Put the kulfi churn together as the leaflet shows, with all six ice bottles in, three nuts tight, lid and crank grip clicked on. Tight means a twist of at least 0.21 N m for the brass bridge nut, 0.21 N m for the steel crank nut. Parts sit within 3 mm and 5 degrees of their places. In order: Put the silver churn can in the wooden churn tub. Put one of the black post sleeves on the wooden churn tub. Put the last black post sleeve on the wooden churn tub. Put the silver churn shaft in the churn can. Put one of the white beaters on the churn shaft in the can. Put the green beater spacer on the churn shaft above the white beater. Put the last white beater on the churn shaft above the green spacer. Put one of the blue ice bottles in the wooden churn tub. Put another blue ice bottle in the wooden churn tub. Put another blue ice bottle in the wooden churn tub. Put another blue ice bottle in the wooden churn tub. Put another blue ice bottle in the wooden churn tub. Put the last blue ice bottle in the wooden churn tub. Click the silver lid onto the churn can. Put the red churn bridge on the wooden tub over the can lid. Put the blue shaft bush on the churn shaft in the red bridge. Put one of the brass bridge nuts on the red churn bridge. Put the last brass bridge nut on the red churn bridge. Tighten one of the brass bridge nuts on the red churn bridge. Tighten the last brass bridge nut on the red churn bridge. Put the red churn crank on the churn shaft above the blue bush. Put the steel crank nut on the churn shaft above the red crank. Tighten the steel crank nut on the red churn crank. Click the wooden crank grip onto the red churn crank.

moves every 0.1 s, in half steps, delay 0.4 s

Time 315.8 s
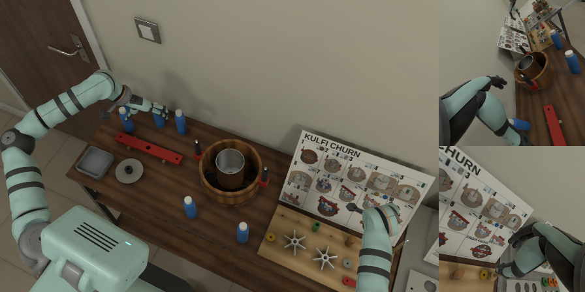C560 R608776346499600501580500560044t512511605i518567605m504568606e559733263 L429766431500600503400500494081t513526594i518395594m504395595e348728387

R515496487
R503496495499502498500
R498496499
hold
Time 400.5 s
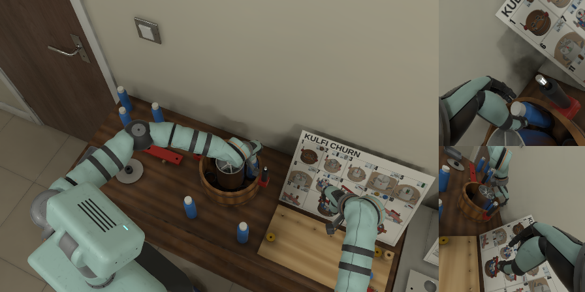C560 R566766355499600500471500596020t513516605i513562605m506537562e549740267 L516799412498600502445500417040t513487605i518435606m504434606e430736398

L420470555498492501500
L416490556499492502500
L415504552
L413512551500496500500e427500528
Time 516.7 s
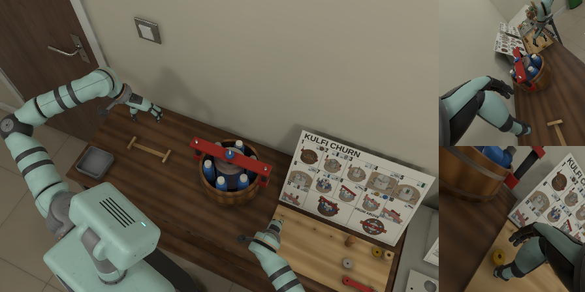C560 R531825352499600501551500586054t512506605i518572605m503572605e548777263 L428766432501600503400501502062t512498605i518423605m504423606e340734403

hold
R498514499t500503500i500495500m500495500
R498530501
R498530501498500501500m500496500
R498524499t500503500
R497512497t500501500i500498500m500499500
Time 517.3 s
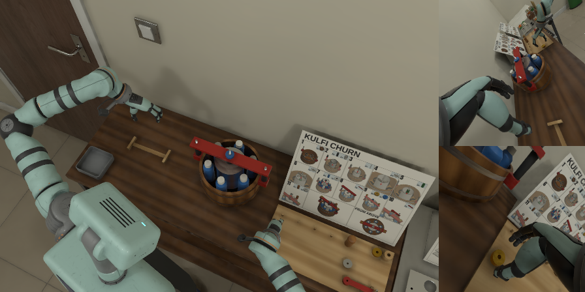C560 R531825352499600501551500586054t512506605i518572605m503572605e548777263 L428766432501600503400501502062t512498605i518423605m504423606e340734403

R499502498t501505500i500495500m500498500
R499498498t500499500i500499500m500499500
Rt500501500i500502500m500501500
Rt500502500i500497500m500497500
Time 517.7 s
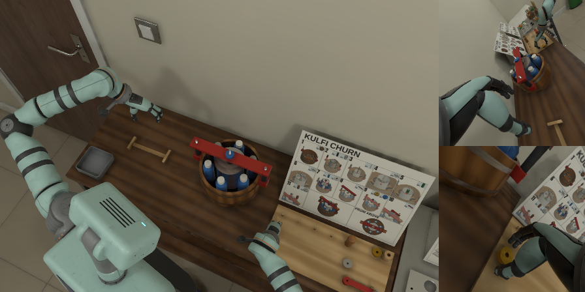C560 R531832353499600500551501586046t512509605i518568605m503568605e546781263 L428766432501600503400501502062t512498605i518423605m504423606e340734403

Rt500504500i500495500m500495500
Rt500504500
Rt500505500i500494500m500495500
Rt500505500i500494500m500495500
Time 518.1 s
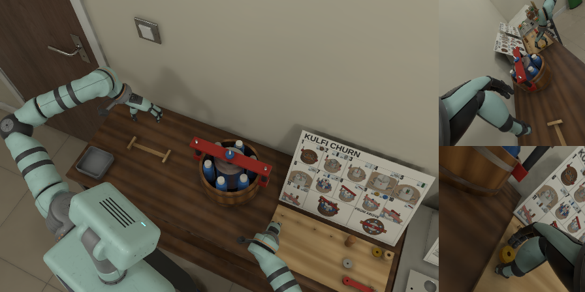C560 R531832353499600500551501586043t513511605i518566605m503567605e546781263 L428766432501600503400501502062t512498605i518423605m504423606e340734403

Rt500506500i500494500m500495500
Rt500506500i500494500m500495500
Rt500502500i500499500m500495500
Rt500503499i500498499m500499500
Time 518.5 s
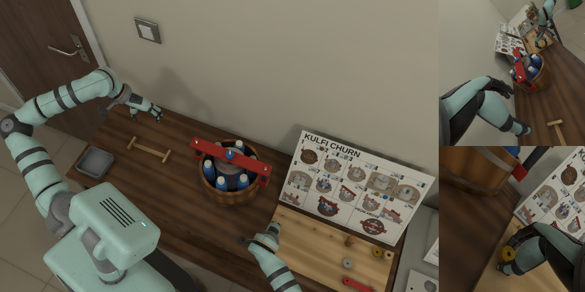C560 R531832353499600500551501586032t513516605i518559606m503561605e546781263 L428766432501600503400501502062t512498605i518423605m504423606e340734403

Rt500508498i500495498m500499499
Rt501513497i500492498m500498499
Rt501515496i500491497m500496498
Ri499491498
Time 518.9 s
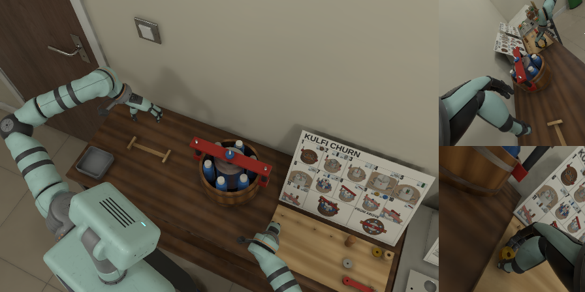C560 R531832353499600500551501586026t513518605i518556606m503556606e546781263 L428766432501600503400501502062t512498605i518423605m504423606e340734403

R499494498m500495498
R499480498500498500500t501513497
R500460500
R498434499502494499500
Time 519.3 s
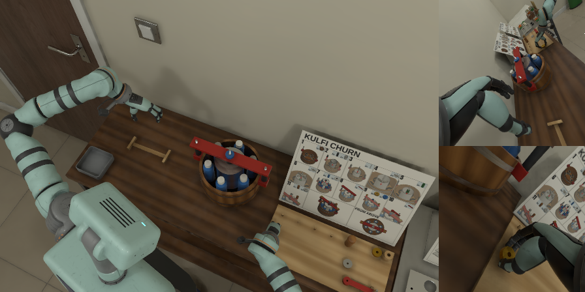C560 R531832353499600500551501586023t513520604i518555605m503557605e546781263 L428766432501600503400501502062t512498605i518423605m504423606e340734403

R494412500500490500500
R488400508500488500500
R483398520500486500500
R473406535500484500500
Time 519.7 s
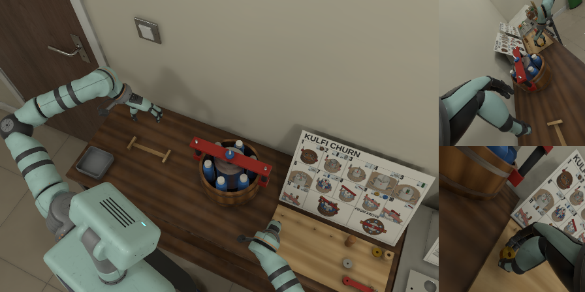C560 R531827353499600500550501587023t513521604i518555606m503557605e547779263 L428766432501600503400501502062t512498605i518423605m504423606e340734403

R464416548500486500500
R450432556500486500500
R440444564500486500500
R434456567501486502500
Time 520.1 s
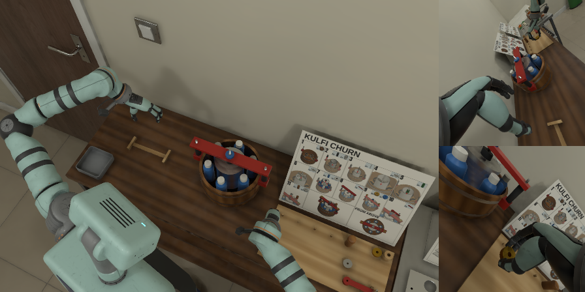C560 R528806356499600500541500591023t513521604i518555606m503557605e550768266 L428766432501600503400501502062t512498605i518423605m504423606e340734403

R433462570501488502500
R433462570502488499500
R433462570502488499500
R435462569502488499500
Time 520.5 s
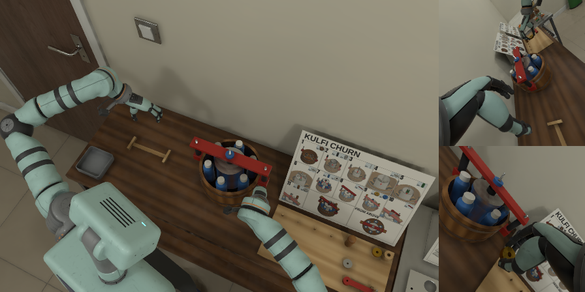C560 R516792370499600500531501595023t513521604i518555606m503557605e550762284 L428767432501600503400501502062t512498605i518423605m504423606e340734403

R439462568502488501500
R437462569502488501500e449490575
R434460567502488499500e441488576
R434460567502488499500
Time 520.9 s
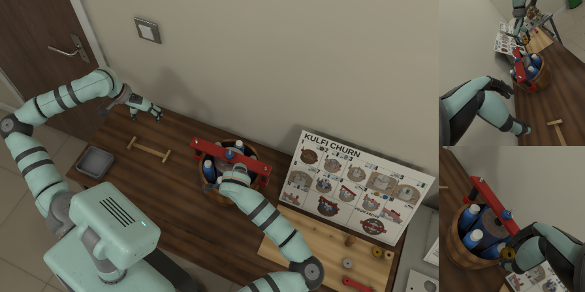C560 R501785386499600499522501598023t513521604i518555606m503557605e544758305 L428767432501600503400501502062t512498605i518423605m504423606e340734403

R437462569502488501500
R437468569502486501500
R437478571504484501500
R444506564504484501500
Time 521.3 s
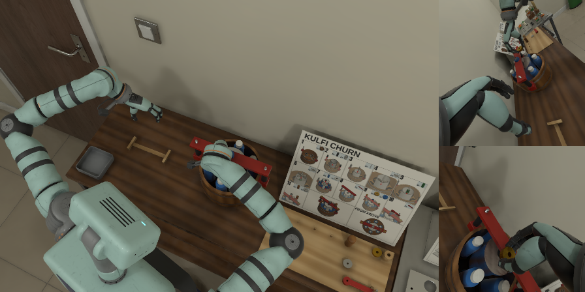C560 R487776402499600498513502599023t513521604i517555606m503557605e532753323 L428767432501600503400501502062t512498605i518423605m504423606e340734403

R456534555502484501500
R474544533502488501500
R491540511504492501500
R499524498t500513497
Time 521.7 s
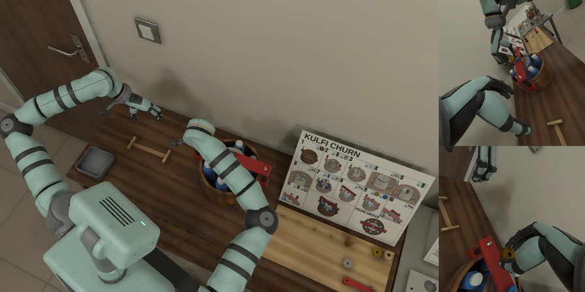C560 R472771418499600498501502600023t513521604i517555606m503557605e517749337 L428767432501600503400501502062t512498605i518423605m504423606e340734403

R503506495
hold
hold
hold
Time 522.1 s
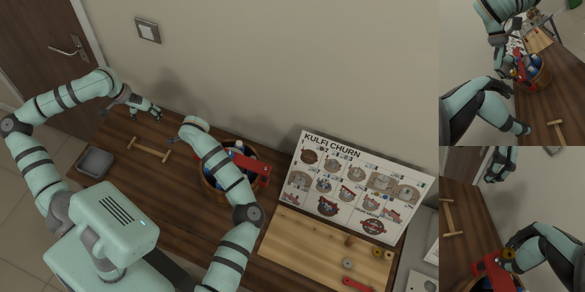C560 R467781424499600499493501600023t513521604i517555606m503557605e509755341 L428767432501600503400501502062t512498605i518423605m504423606e340734403

R499502496
R498506494
R498506494502500501500
R498506494
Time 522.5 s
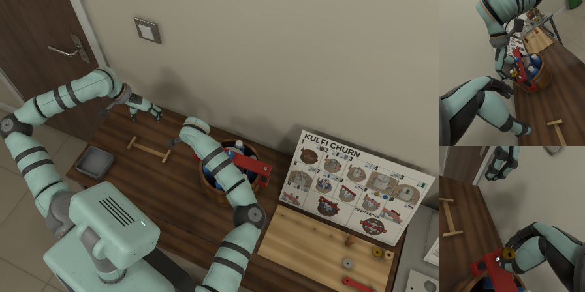C560 R467781424499600500493500600023t512521604i517555606m503557605e509755341 L428766432501600503400501502062t512498605i518423605m504423606e340734403

R500506494501500502500
R501506496
R499506498
hold
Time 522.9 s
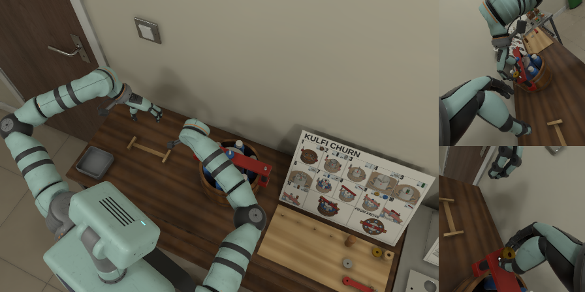C560 R467783424498600500493499600023t512521604i517555606m503557605e509756340 L428767432501600503400501502062t512498605i518423605m504423606e340734403

hold
hold
R501498496
Rt500509498i500494498m501496499
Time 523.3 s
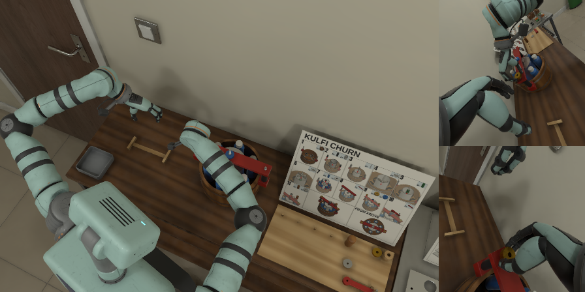C560 R467785424497600500493499600023t512520604i517554605m503557605e510758340 L428767432501600503400501502062t512498605i518423605m504423606e340734403

Rt500503500i500498500m500499500
R499494498t500499500i500501500m500501500
Rt500499500i500502500m500502500
Rt500499500i500502500m500502500
Rt500498500i500503500m500503500
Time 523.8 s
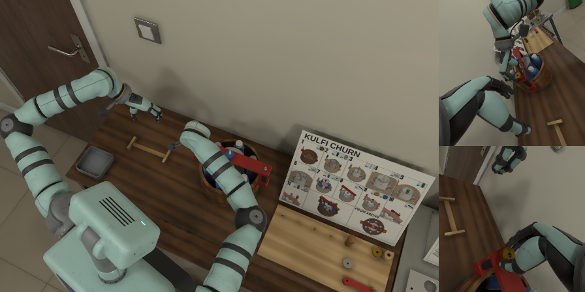C560 R467785424497600500493499600023t512520605i518554605m503557605e510758340 L428767432501600503400501502062t512498605i518423605m504423606e340734403

Rt500494500i500508500m500506500
Rt500490500i500513500m500511500
Rt501489500i500514500m500512500
Rt501493500
hold
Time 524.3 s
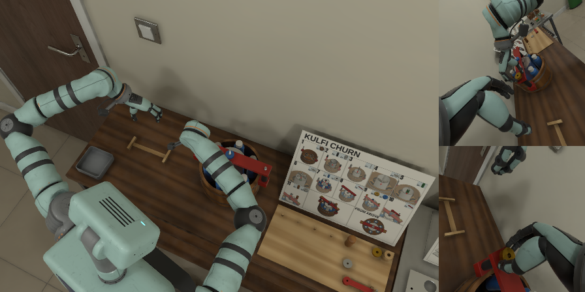C560 R466785424497600500493499600028t512517605i518557606m503559605e509758340 L428766432501600503400501502062t512498605i518423605m504423606e340734403

hold
hold
R501496496
R501488496
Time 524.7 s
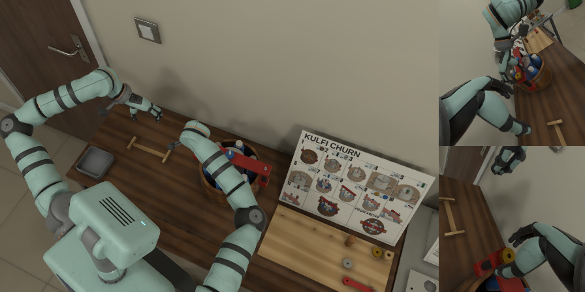C560 R466785424497600500493499600052t513507605i518571606m503571605e509758340 L428767432501600503400501502062t512498605i518423605m504423606e340734403

R500464494500502500500
R507438489500504500500
R532428476500510500500
R560432462500514500500
R580460452500514500500
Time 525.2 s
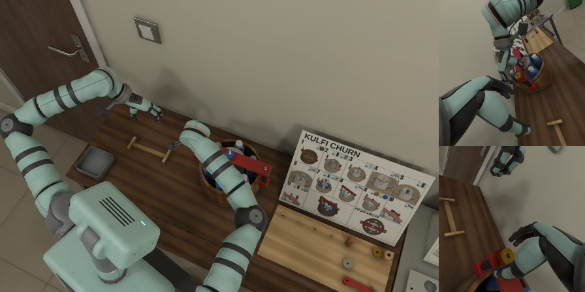C560 R467783424497600500493500600054t513506605i518573606m503573605e510758340 L428767432501600503400501502062t512498605i518423605m504423606e340734403

R591490448500514500500
R595510447498514501500
R593518448498514501500
R594522449498512499500
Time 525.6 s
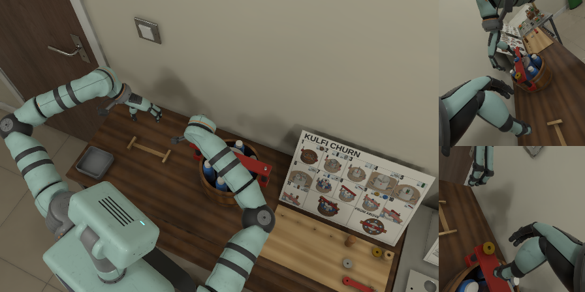C560 R475770419497600501501499600054t513506605i518573606m503573605e515750338 L428766432501600503400501502062t512498605i518423605m504423606e340734403

R594522451498512499500
R593522448498512501500
R592522444500510500500
R590522444499510498500e537526433
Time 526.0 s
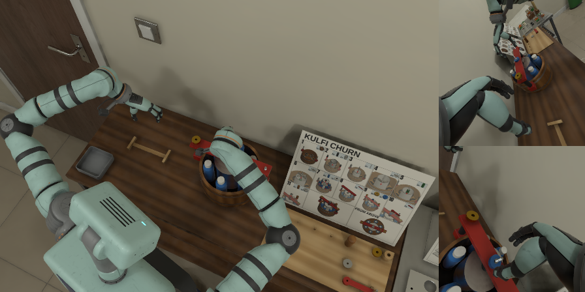C560 R496772408497600501512499599054t513506605i518573606m503573605e530752326 L428767432501600503400501502062t512498605i518423605m504423606e340734403

R589522447498512499500e529524437
R589524447498512501500
R589524447498512501500
R589522447499512498500
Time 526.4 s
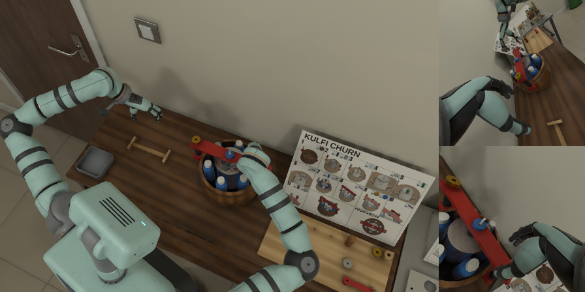C560 R517778396498600502520499598054t513506605i518573606m503573605e541757310 L428766432501600503400501502062t512498605i518423605m504423606e340734403

R586520445499512498500
R586518444500512500500
R587518443500512500500
R590520446499512498500
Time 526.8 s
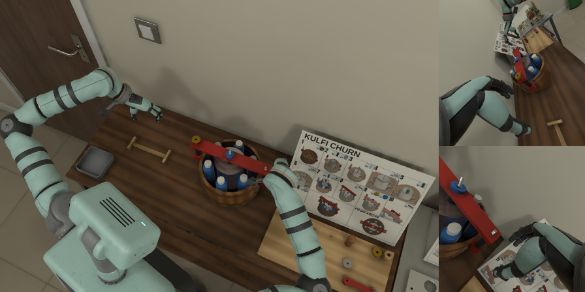C560 R537784385498600501529500596054t513506605i518573606m503573605e548761295 L428766432501600503400501502062t512498605i518423605m504423606e340734403

R592520450499512498500
R593520448498512501500
R594520445500512500500
R594518445499512498500
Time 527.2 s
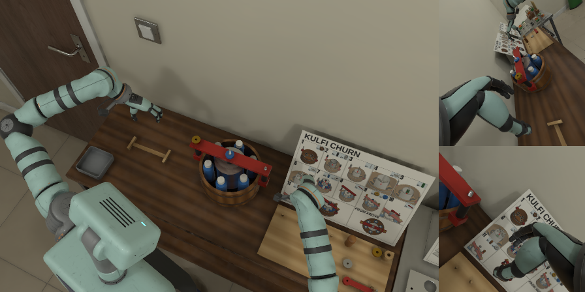C560 R556788373498600501537500593054t513506605i518573606m503573605e551763280 L428766432501600503400501502062t512498605i518423605m504423606e340734403

R592516446499512498500
R591520448500512500500
R589524449499512498500
R590524451499512498500
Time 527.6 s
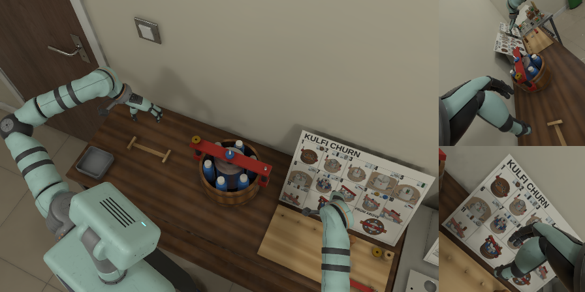C560 R577793362498600501545500589054t513506605i518573606m503573605e551764270 L428766432501600503400501502062t512498605i518423605m504423606e340734403

R590528451499512498500
R582544453499514498500
R568562461499514498500
R552574470499514498500
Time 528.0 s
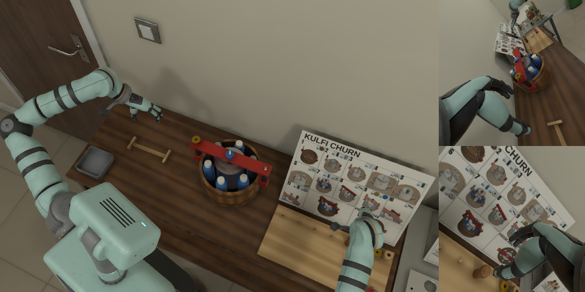C560 R598799350498600501553500585054t513506605i518573606m503573605e551765266 L428766432501600503400501502062t512498605i518423605m504423606e340734403

R536578479499512498500
R516566491499510498500
R502546501
R499522502499502498500
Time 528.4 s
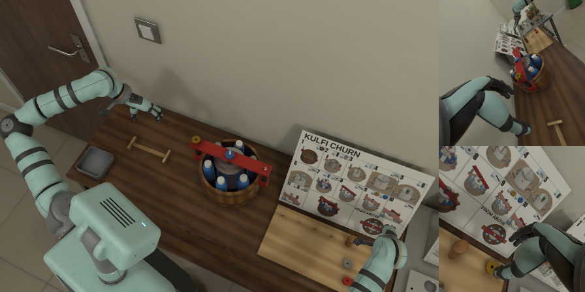C560 R615811341498600501561501579054t513506605i518573606m503573605e550768269 L428766432501600503400501502062t512498605i518423605m504423606e340734403

R498504501499502498500
hold
hold
hold
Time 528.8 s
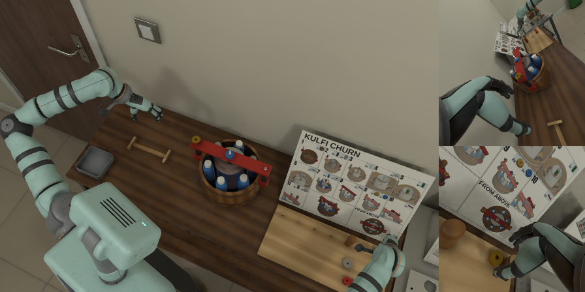C560 R619824339498600500566501575054t513506605i518573606m503573605e549774273 L429766432501600503400501502062t512498605i518423605m504423606e340734403

hold
R496496499
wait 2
R498500499t500499500i500501500m501499500
R498516499t500503500i500497500m501495500
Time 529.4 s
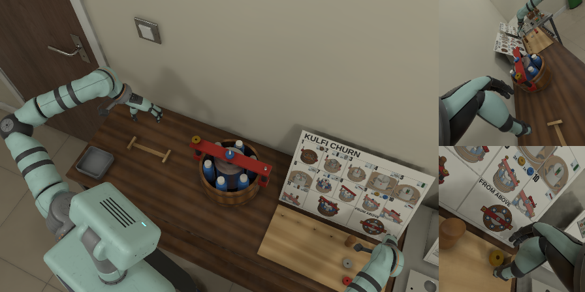C560 R620824339499600500566501575054t513506605i518573606m503573605e549775273 L428766432501600503400501502062t512498605i518423605m504423606e340734403

R498534499m500495500
R497538497
R496530495t500503500i500497500
R495516497t500501500i500499500m500499500
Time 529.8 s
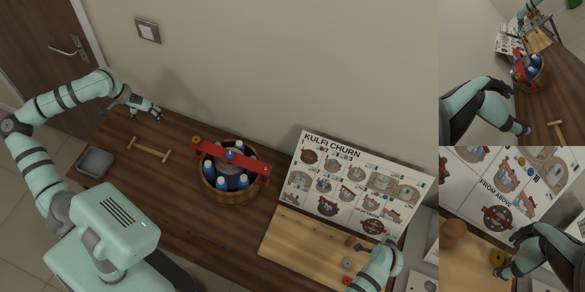C560 R619824339499600500566501575054t513506605i518573606m503573605e549775273 L428766432501600503400501502062t512498605i518423605m504423606e340734403

Rt500506499i500497499m500497499
Rt500499500i500500499m500499500
Rt500504500i500496500m500499500
Rm500498500
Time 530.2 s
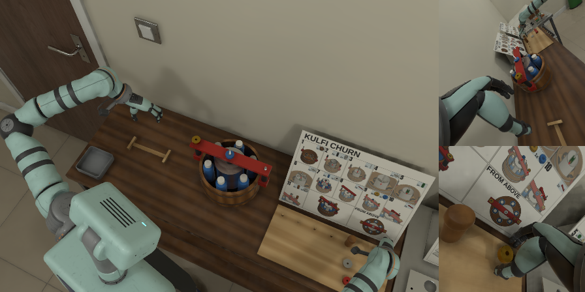C560 R619833339499600500566501575047t513509605i518569606m503568605e548779274 L428766432501600503400501502062t512498605i518423605m504423606e340734403

Rt500504500i500495500m500495500
Rt500504500i500495500
Rt499505500i500495500m500495500
Ri500495500m500495500
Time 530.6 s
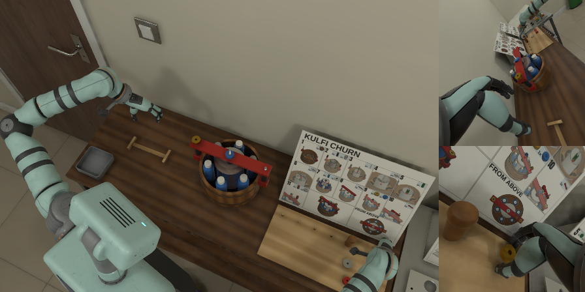C560 R619833339499600500566501575042t513512605i518567605m503566605e548779274 L428766432501600503400501502062t512498605i518423605m504423606e340734403

Rt500505500i500495500m500495500
Rt500505500i500495500m500495500
Rt500505500i500495500m500495500
Rt500504499i500498500m500499500
